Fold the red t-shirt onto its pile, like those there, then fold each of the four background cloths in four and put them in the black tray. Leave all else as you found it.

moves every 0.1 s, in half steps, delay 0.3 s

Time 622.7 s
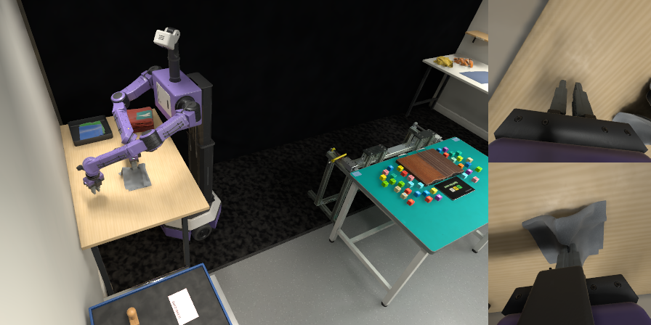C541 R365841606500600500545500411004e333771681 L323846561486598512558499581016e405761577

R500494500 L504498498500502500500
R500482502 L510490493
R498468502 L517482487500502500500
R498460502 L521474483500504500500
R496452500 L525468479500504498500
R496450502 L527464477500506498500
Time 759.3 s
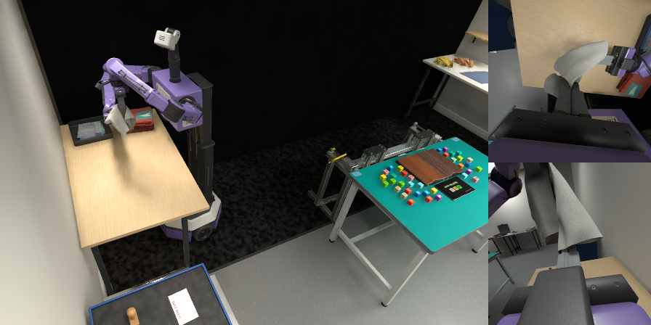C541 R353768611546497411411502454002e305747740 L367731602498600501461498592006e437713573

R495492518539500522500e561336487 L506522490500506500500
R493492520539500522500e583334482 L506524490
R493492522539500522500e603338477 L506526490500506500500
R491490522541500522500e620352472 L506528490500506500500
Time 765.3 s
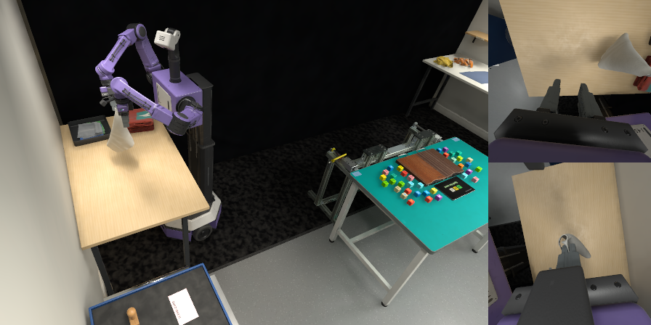C541 R346759632521590463411501454002e357682728 L371751596498600502475498597036e443725566

R500504502508512502500e504498498 L504514494498508508500
R500502504512518503500e504498496 L506520490497514514500
R502502504516522505500e506498494 L509524488499518518500
R500500506518528505500e508498490 L511530487497522522500
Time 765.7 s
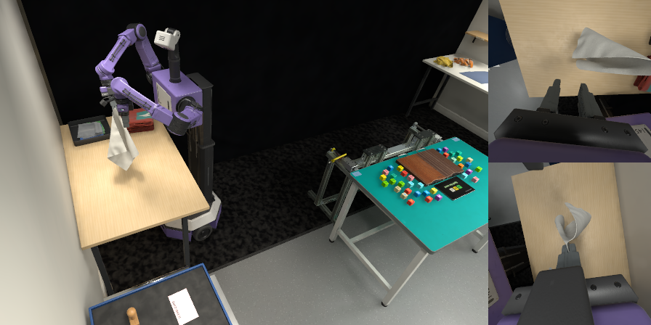C541 R346759632519591464410502457002e357682728 L371751595496600501477498597036e444725565

R500500506522534505500e513498487 L511534487497526524500
R500500506522536503500e515498483 L511538489497526526500
R500500506522536503500e515498479 L508538490497526526500
R502500506520536505500e515498481 L508540492497524526500
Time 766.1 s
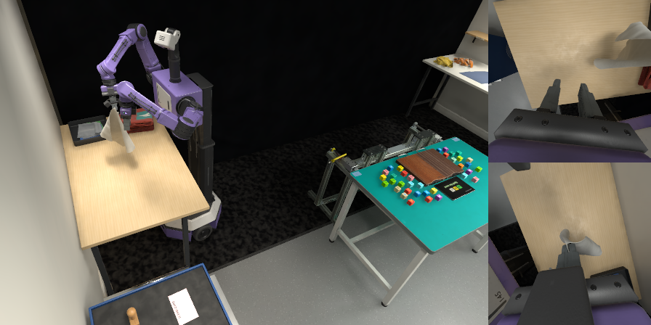C541 R346758633512595471404504472002e358681727 L373755593484599501490498599036e452731563

R500500506518534505500 L508540492499524524500
R500500506516534505500e515500483 L508540494499524524500
R500500506514534503500 L508538494501524522500
R500502506512534503500e509500486 L508540496501522520500
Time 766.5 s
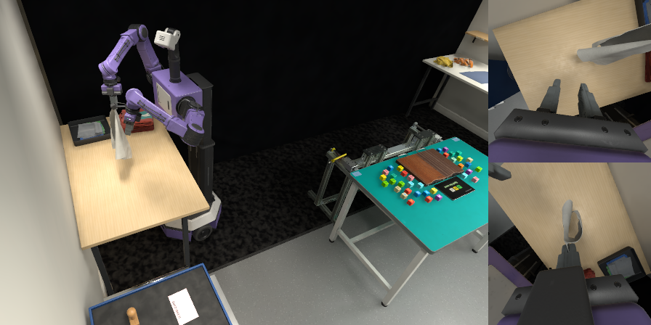C541 R345757634504598482400503494002e361681723 L374762591469595503506499600036e463738563

R500502506510534502500e507500488 L506540498503522518500
R500502506508532500500 L506542500503522518500
R500504506506532500500e504500494 L504542500505522516500
R500504506504532498500 L504542502507522514500
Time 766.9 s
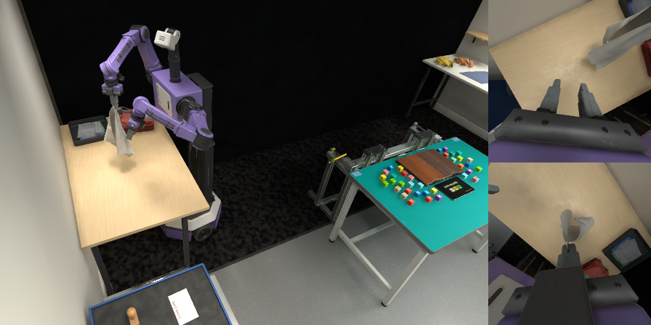C541 R345756634500599489401501515002e363681721 L376768590458590508520500598036e473744565

R502504506504532498500e498500498 L502542502507522514500
R500504506504532496500e492502500 L500542506509520516500
R500504506506530496500e482504499 L500544508509520516500
R500504506506530494500e476506499 L497544512511520519500
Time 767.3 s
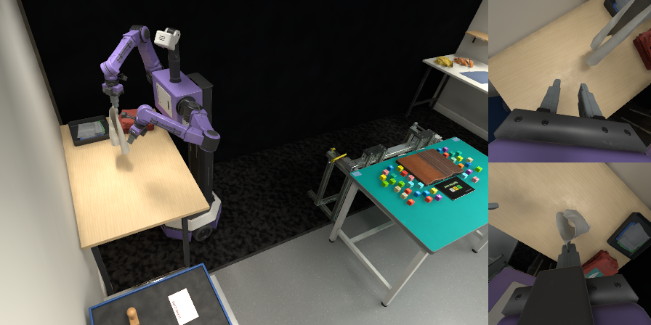C541 R345756635499600492406501534002e364681720 L376775590452586518533499594036e481748567

R502504506506530492500e474508499 L497544514511520519500
R502504504506530492500e472508497 L495546516511520521500
R502506504508530490500e470510495 L495546516513518521500
R500504504508528490500e466510492 L495546518513518523500
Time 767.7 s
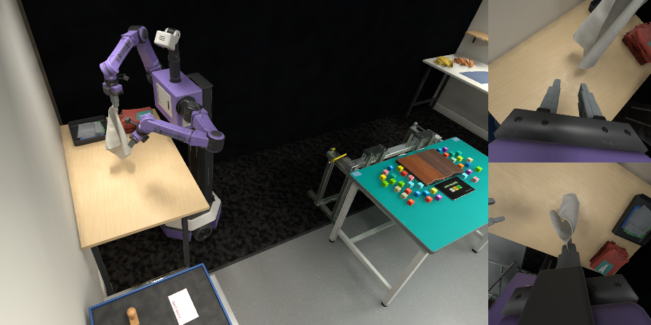C541 R345755636501600496414503551002e360682720 L376782591446579530545497589036e487750570

R500506504511528489500e464512492 L495548518515518523500
R500504506511528489500e464514492 L493546522515518525500
R500504506513528489500e466514490 L493546526517516525500
R502504506513528489500 L493548528517514527500
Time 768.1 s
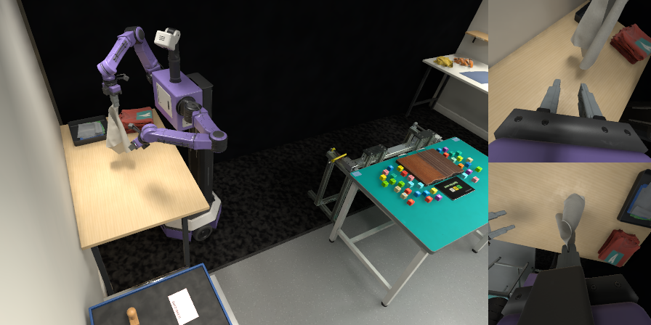C541 R345755636506600500424504565002e355684719 L375789594440568542555497583036e490751572

R502506504513528487500 L493550528517514527500
R502506504515528487500 L491550528519514529500
R502506504515526487500 L491548530519514529500
R500506504515524487500 L489546527517512527500
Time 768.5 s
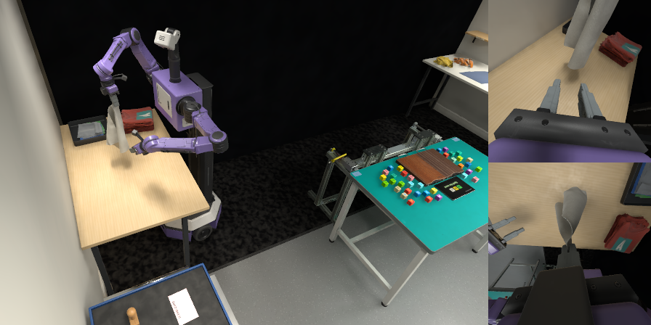C541 R346755637514599506437504578002e350685717 L373797599435553555564498577036e490753573

R500506504513520489500 L489544527515510525500
R500506504510516491500 L491538524513508521500
R502506504508512492500 L493530518511504515500
L496520510506502508500
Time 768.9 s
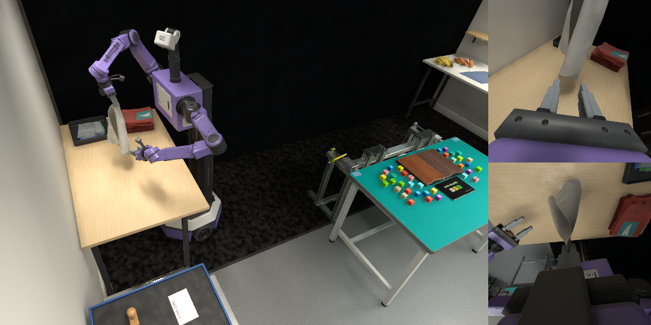C541 R346755638523597512450502586002e350687713 L371805604433536565570501572036e486755570

R502504502502504498500
R500504500 L500506502500500502500
hold
hold
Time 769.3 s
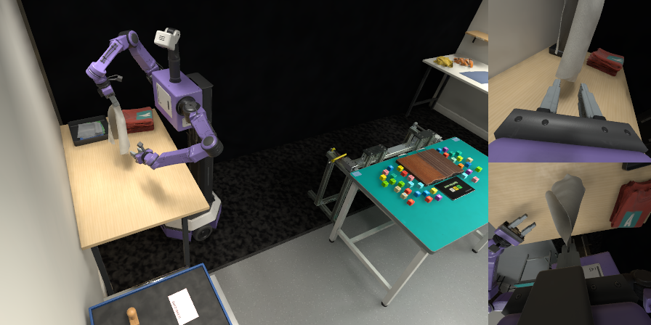C541 R346755638527595514454500589002e349687712 L370808606432529568571502570036e483756568

hold
hold
hold
hold
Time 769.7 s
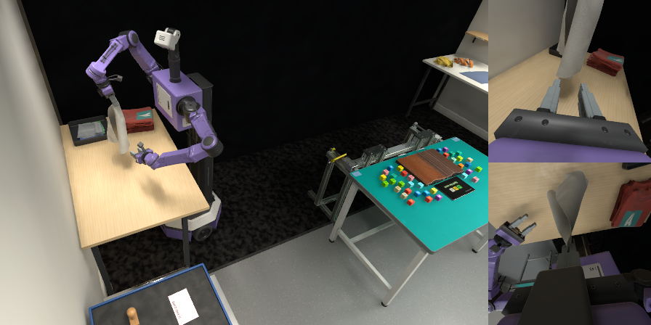C541 R346755638527595514455500589002e349687712 L370808606432528568571502570036e483756568

hold
hold
hold
hold
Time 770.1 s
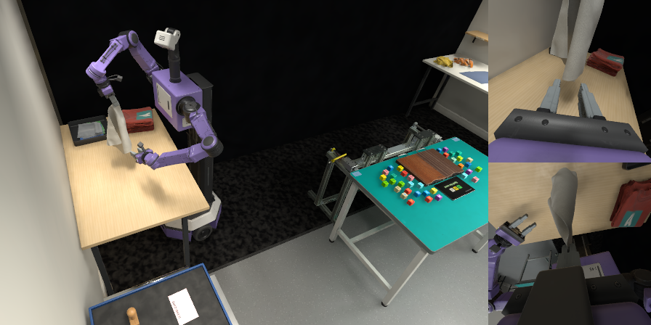C541 R346755638527595514455500589002e349687712 L370808606432528568571502570036e483756568

hold
hold
hold
hold
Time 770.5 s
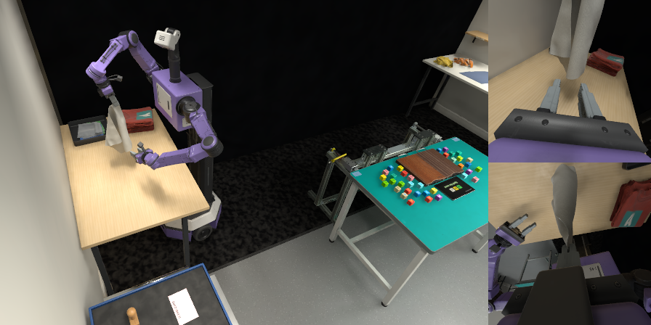C541 R346755638527595514455500589002e349687712 L370808606432528568571502570036e483756568

hold
hold
hold
hold
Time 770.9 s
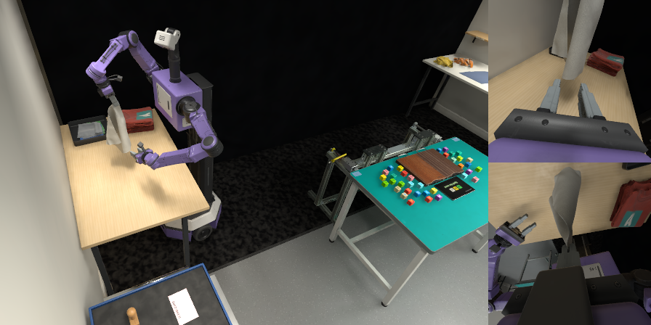C541 R346755638527595514455500589002e349687712 L370808606432528568571502570036e483756568

hold
hold
hold
hold
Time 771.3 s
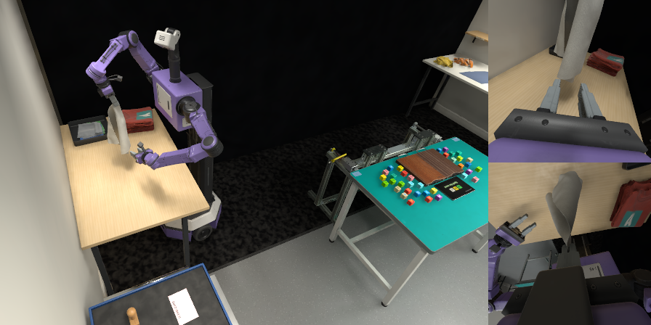C541 R346755638527595514455500589002e349687712 L370808606432528568571502570036e483756568

hold
hold
hold
hold
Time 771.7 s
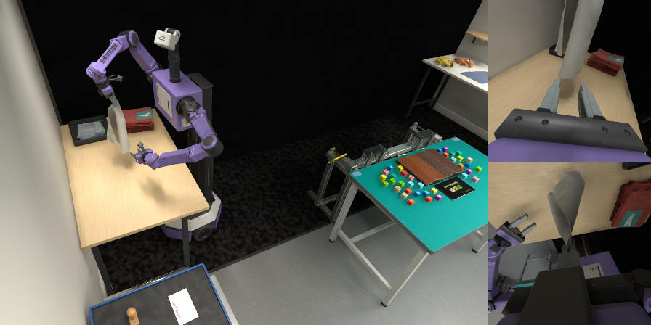C541 R346755638527595514455500589002e349687712 L370808606432528568571502570036e483756568

hold
hold
hold
hold
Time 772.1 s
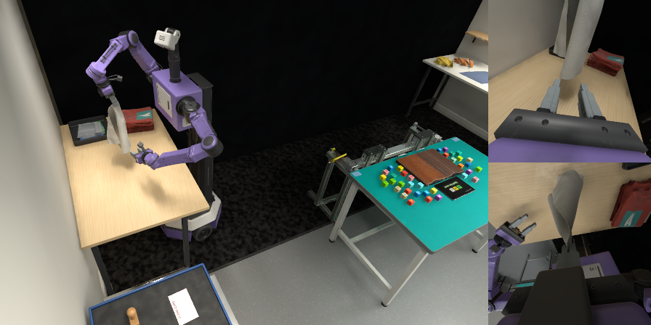C541 R346755638527595514455500589002e349687712 L370808606432528568571502570036e483756568

hold
hold
hold
hold
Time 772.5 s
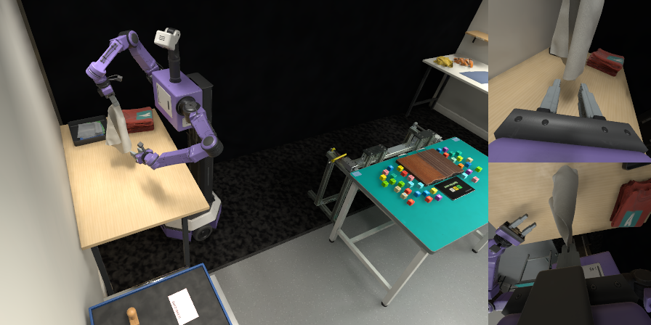C541 R346755638527595514455500589002e349687712 L370808606432528568571502570036e483756568

hold
hold
hold
hold
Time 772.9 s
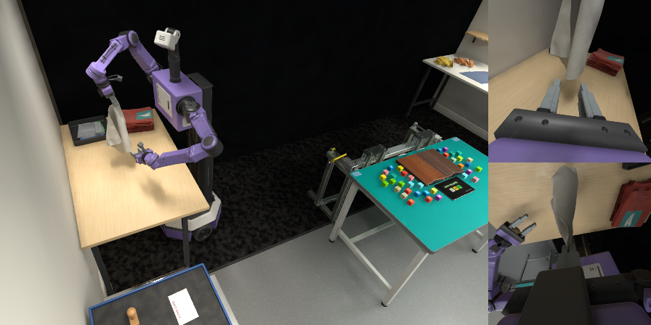C541 R346755638527595514455500589002e349687712 L370808606432528568571502570036e483756568

hold
hold
hold
hold
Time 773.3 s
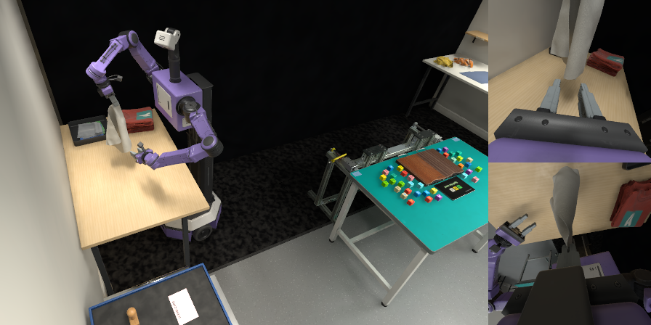C541 R346755638527595514455500589002e349687712 L370808606432528568571502570036e483756568

hold
hold
hold
hold
